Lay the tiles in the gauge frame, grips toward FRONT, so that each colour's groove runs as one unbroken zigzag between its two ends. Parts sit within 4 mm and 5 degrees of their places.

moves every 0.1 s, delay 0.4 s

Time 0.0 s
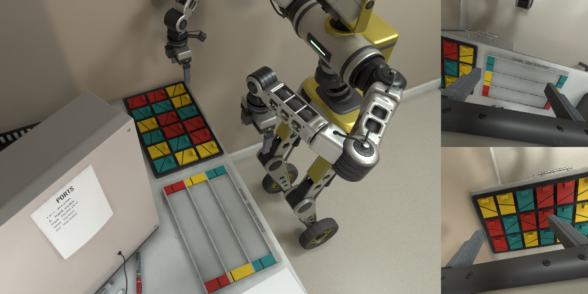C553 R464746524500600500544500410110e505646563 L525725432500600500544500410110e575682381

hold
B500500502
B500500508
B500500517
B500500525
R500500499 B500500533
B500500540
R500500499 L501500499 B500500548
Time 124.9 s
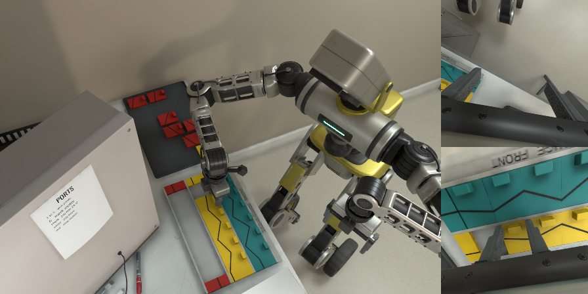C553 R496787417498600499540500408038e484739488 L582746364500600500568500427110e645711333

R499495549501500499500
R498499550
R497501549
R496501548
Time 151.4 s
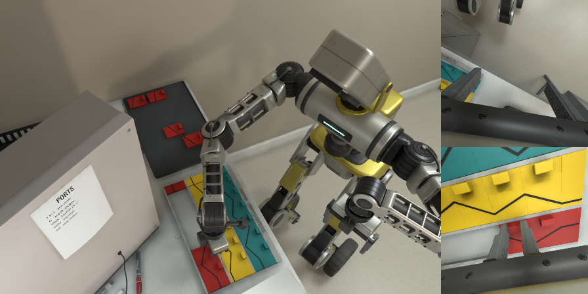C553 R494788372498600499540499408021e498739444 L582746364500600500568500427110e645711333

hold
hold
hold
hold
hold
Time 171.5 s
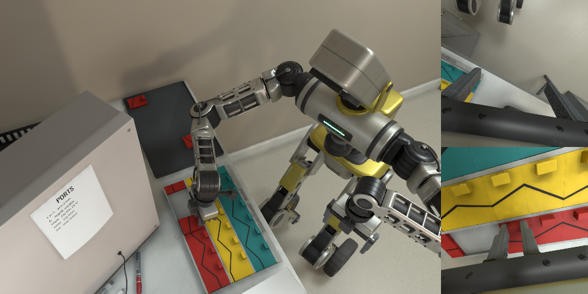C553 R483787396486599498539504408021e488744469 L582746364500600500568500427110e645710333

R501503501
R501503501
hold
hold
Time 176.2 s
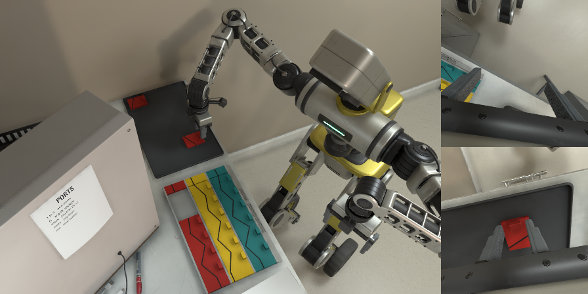C553 R482785484500600499542499409038e512710547 L582746364500600500568500427110e645711333

hold
R500500500500500500462
hold
hold
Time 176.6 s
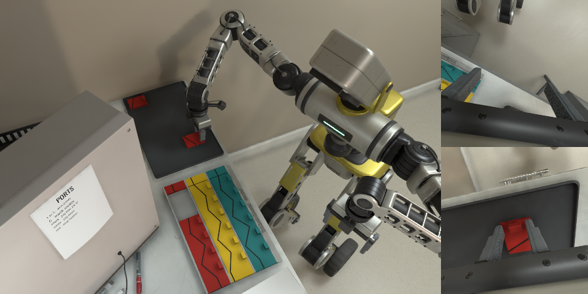C553 R481788484500600499542499409038e511711546 L582746364500600500568500427110e645711333

hold
hold
hold
R500494500
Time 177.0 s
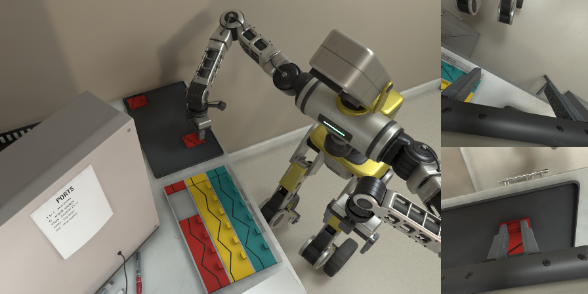C553 R481788484500600499542499409021e511711546 L582746364500600500568500427110e645711333

R500487498
R499482488500500501500
R498480477499500502500
R498486463499500502500
R498493452499500502500
R497497447499501502500
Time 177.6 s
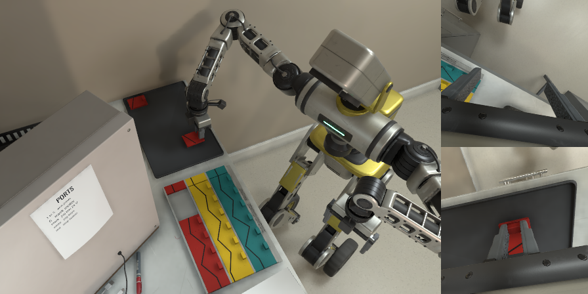C553 R481786484500600499542499409021e512711547 L582746364500600500568500427110e645711333

R496499447499501502500
R497500447499501503500e472527454
R497500447499501503500
R496500447498500503500
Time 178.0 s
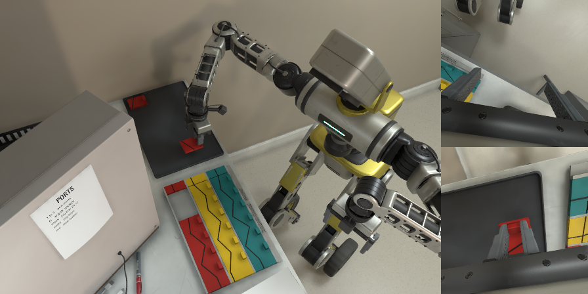C553 R480780469497600498542500409021e502720539 L582746364500600500568500427110e645711333

R496500448498500502500
R497500448499500503500
R498500449499501503500
R498501455498501502500
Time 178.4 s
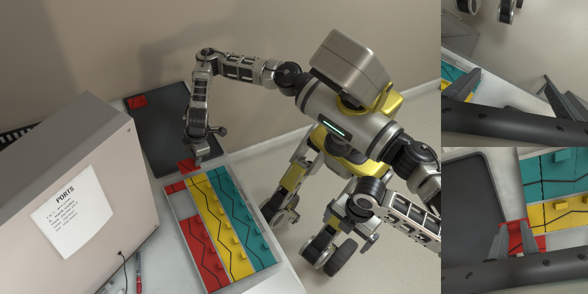C553 R479779445493600497541500409021e489733518 L582746364500600500568500427110e645710333

R498504464498500502500
R498505476
R499505486
R499503493
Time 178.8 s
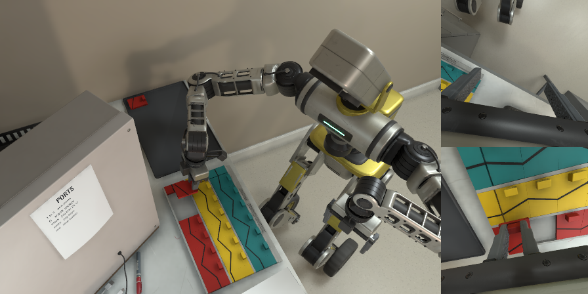C553 R477779422490599496540500408021e484739495 L582746364500600500568500427110e645710333

hold
hold
R500500501
R500502501
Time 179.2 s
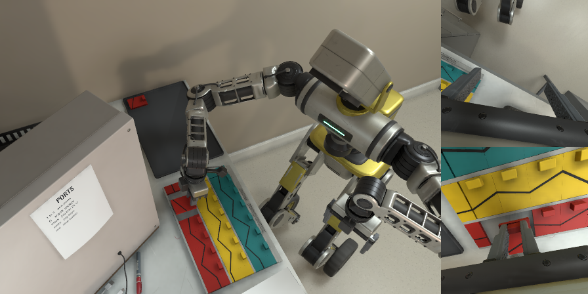C553 R477781410488599494540499408021e484741484 L582746364500600500568500427110e645710333

R500507500500501501500
R500512499
R501513499499501500500
R502510499
R505505498500500500500
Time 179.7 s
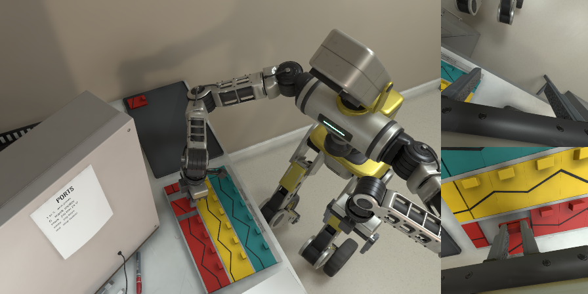C553 R476782410488599494540499408021e484741484 L582746364500600500568500427110e645710333

R508501496501500499500
R506500497502500496500
R503502499503500493500
R502503499503500492500
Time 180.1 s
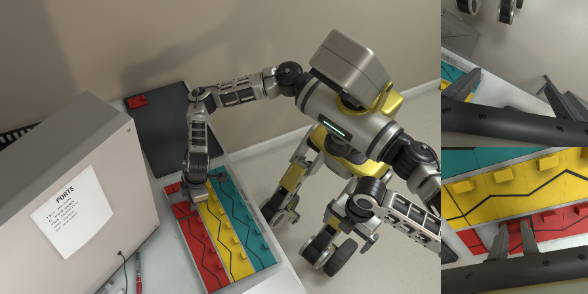C553 R477787410487599493539499408021e485743485 L582746364500600500568500427110e645710333

R502503499503500492500
R501502500
R501502500
R501502500500500499500
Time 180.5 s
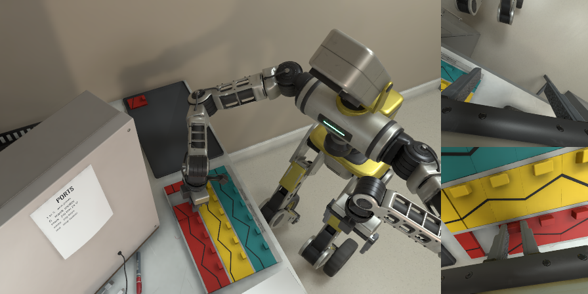C553 R478787409492600496538500408021e485743482 L582746364500600500568500427110e645710333

hold
hold
R501502500500500499517
hold
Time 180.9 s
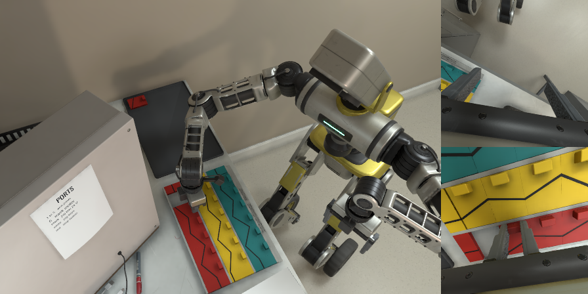C553 R478788409498600499538500408021e485743480 L582746364500600500568500427110e645710333

hold
hold
hold
hold
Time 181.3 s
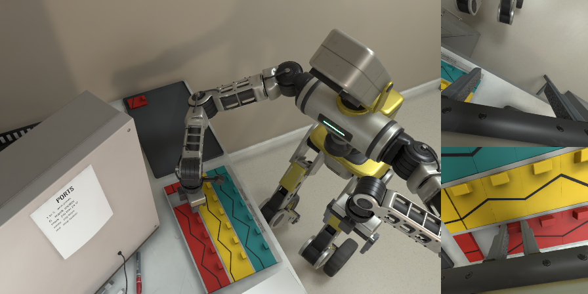C553 R478788409499600499538499408036e485744480 L582746364500600500568500427110e645710333

R500493501
R499485502
R496479508e496488507
R492477518
R486482532501500500500
R481490543501499500500
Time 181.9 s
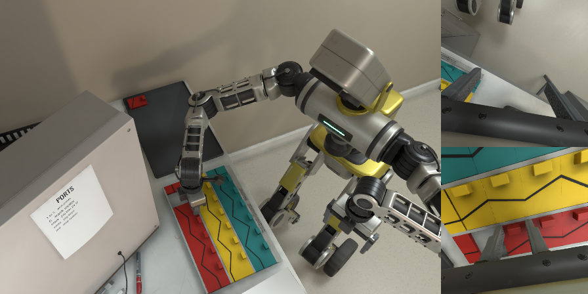C553 R478787409500600499538499408038e485743480 L582746364500600500568500427110e645710333

R479496548
R478499549501500500500
R478500549
R479500549501500500500
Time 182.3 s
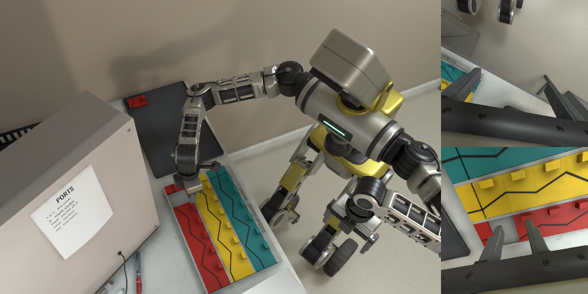C553 R475778417499600499538500408038e484738487 L582746364500600500568500427110e645710333

R478501549
R478501548501500501500
R479501548
R479501549501500500500
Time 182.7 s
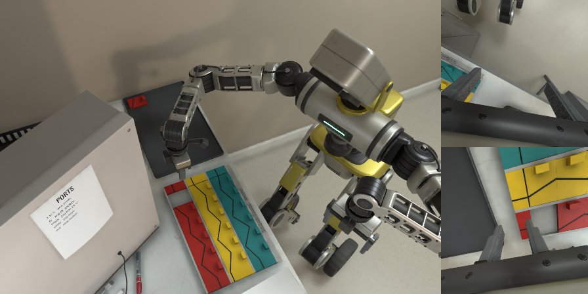C553 R465777438499600500539501408038e485735506 L582746364500600500568500427110e645710333

R478500549501499500500
R478499549
R478500549501500500500
R478500548
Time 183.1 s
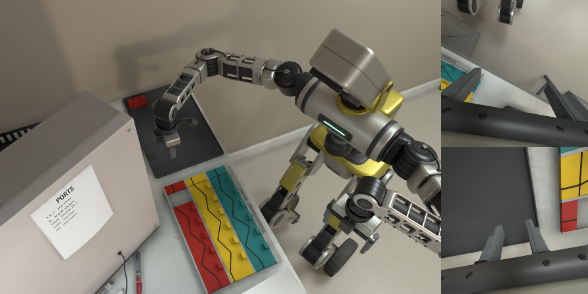C553 R456778460498600501539502408038e491730522 L582746364500600500568500427110e645710333

R478500548501500500500
R478500549502500501500
R478500549
R478500549
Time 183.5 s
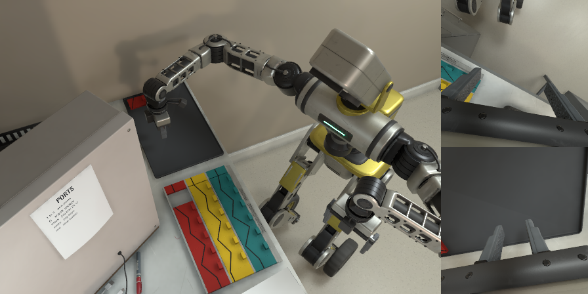C553 R446778482498600502540503408038e497725533 L582746364500600500568500427110e645710333

R478501548
R479502547501500501500
R482503540
R486505532502499500500
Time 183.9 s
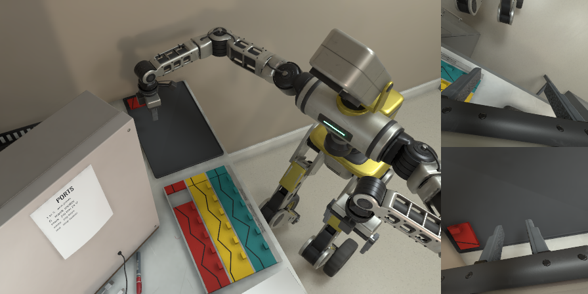C553 R436778503498600503540504408038e500721537 L582746364500600500568500427110e645710333

R490506521
R494506512
R497504506
hold
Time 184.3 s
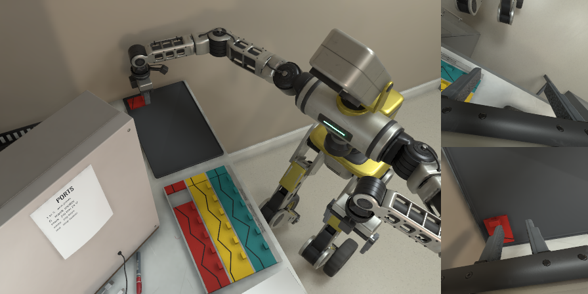C553 R427778524497600504540504408038e499722536 L582746364500600500568500427110e645710333

hold
hold
hold
R498506502
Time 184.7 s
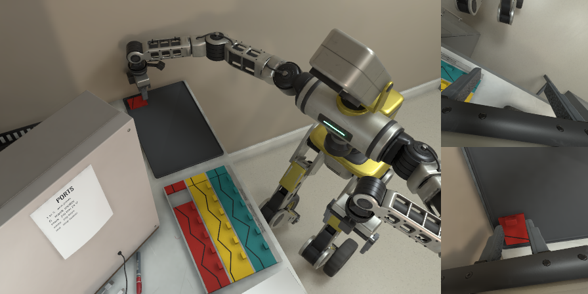C553 R424781530498600505541506409038e498724534 L582746364500600500568500427110e645710333

R497512504
R497514503499500500500
R498513503
R499511501
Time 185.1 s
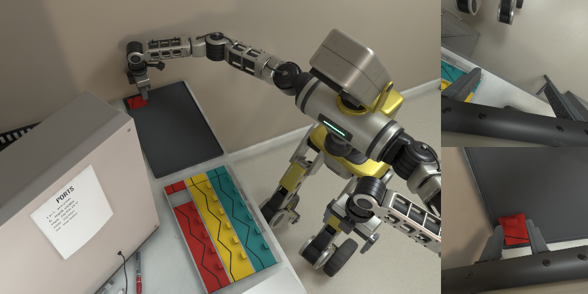C553 R424781530498600505541506409038e498724534 L582746364500600500568500427110e645710333

R499508500
R500504500
hold
hold
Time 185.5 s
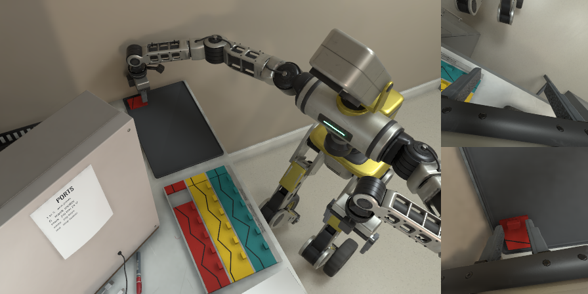C553 R423786532498600504540505409038e496726532 L582746364500600500568500427110e645710333

R500500500500500500462
hold
hold
hold
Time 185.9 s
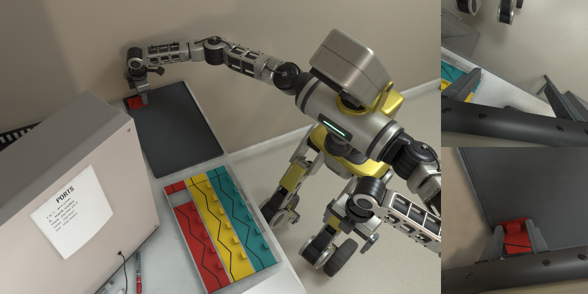C553 R423789532498600504541505409038e496727531 L582746364500600500568500427110e645710333

hold
hold
R500493500
R501486499
R505482491501500501500
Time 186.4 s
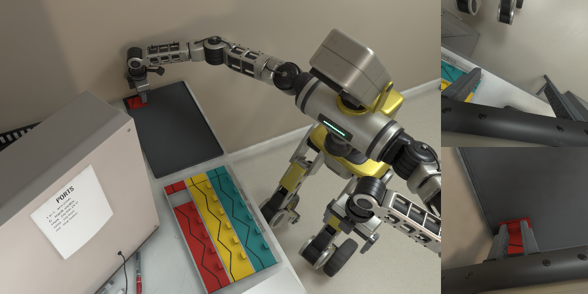C553 R423789532497600504541505409021e496727531 L582746364500600500568500427110e645710333

R509481479
R515486466500500501500
R519492457500500502500
R521497453501500502500
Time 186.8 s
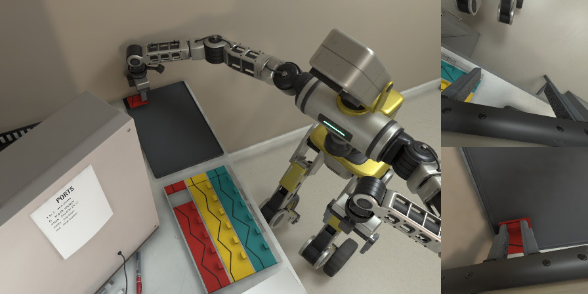C553 R424785531497600505540505409021e497726532 L582746364500600500568500427110e645710333

R521499452500500502500
R521499452500500502500
R521499451500500502500
R521500451501500502500
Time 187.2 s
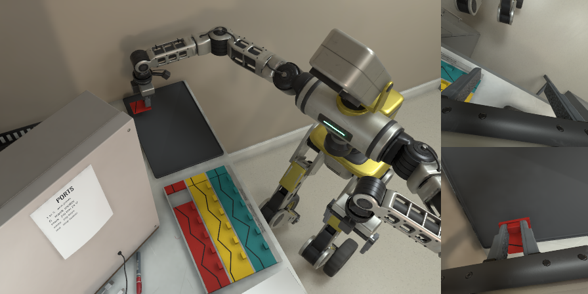C553 R430779515494600506540508409021e501721537 L582746364500600500568500427110e645710333

R521501452
R521500452500500501500
R521499452500500502500
R521499452501500502500
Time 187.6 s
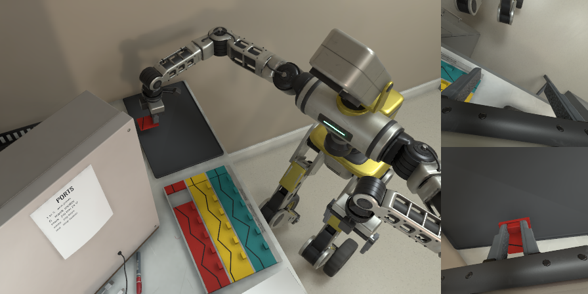C553 R440779494491599507540511409021e500721537 L582746364500600500568500427110e645710333

R521500452501500502500e485516471
R520500451501500502500e485515468
R521500452501500502500
R521501452501500502500
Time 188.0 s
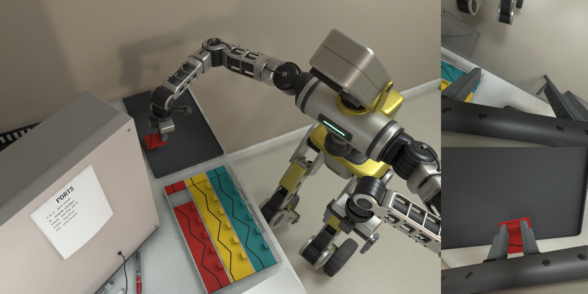C553 R449779473488599509539513409021e495728530 L582746364500600500568500427110e645710333

R521501452500500502500
R522501452500500502500e491508457
R521500453501500502500e491497458
R518500459501500502500e492490463
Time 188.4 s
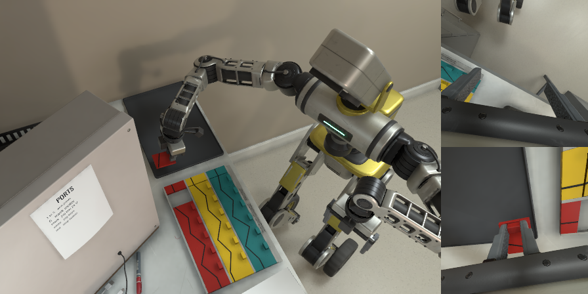C553 R458779451485598511539516409021e489735516 L582746364500600500568500427110e645710333

R514501468500500502500e495489471
R510502478e498493480
R506503486
R503502493
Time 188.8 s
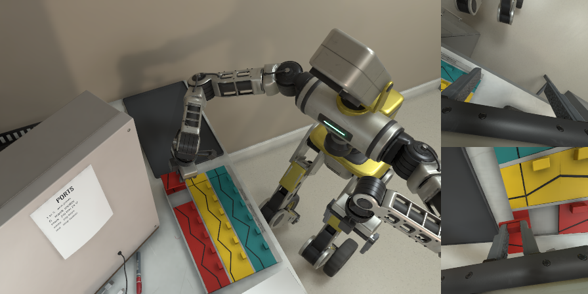C553 R468779430482598512538518409021e484738497 L582746364500600500568500427110e645710333

hold
hold
R500507501501500500500
R499513501
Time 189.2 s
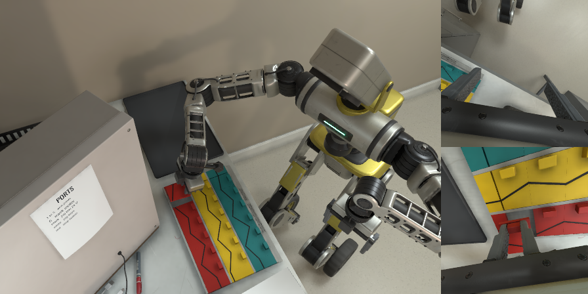C553 R471780422480597512538519409021e483735487 L582746364500600500568500427110e645710333

R500513500
R502509499
R505505498
R508502496499500498500
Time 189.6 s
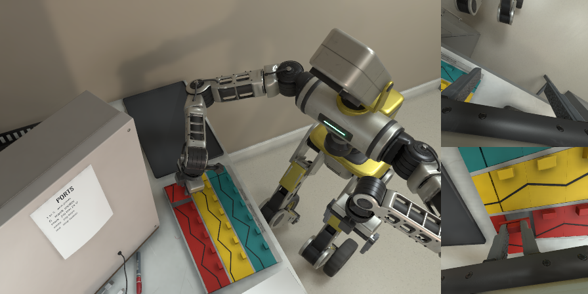C553 R471782422480597513538519409021e483736487 L582746364500600500568500427110e645710333

R505502497498500494500
R503503500496499489500
R502505501494499486500
R502505501495500487500
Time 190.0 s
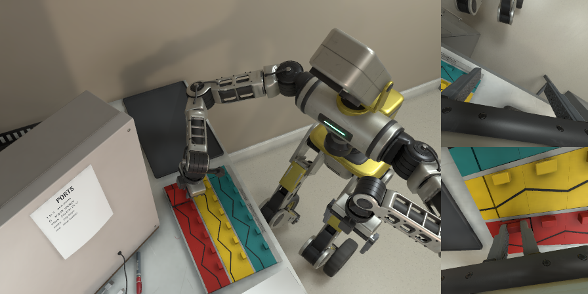C553 R473786421480597512538519409021e484738486 L582746364500600500568500427110e645710333

R501504502497500491500
R501503503
hold
hold
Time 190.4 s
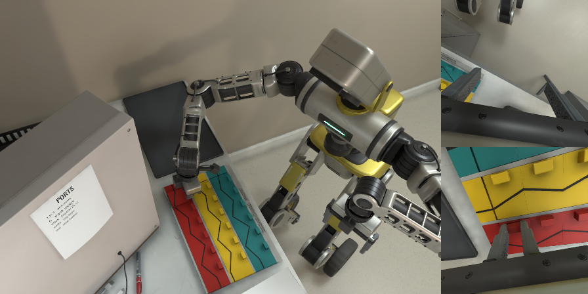C553 R472787421495600505540507408021e484739489 L582746364500600500568500427110e645710333

hold
R501501502501500499517
hold
hold
R500500500
